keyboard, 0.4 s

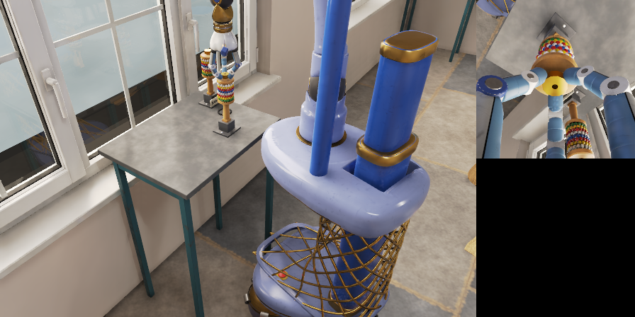R -57 585 1257, 0 100 0, -90 0 44, 22, tips 0 -19 146, 16 9 146, -16 9 147. Base. Camera 1609, -1 60 80, 100 2 0

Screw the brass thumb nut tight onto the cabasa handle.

> e42 x15
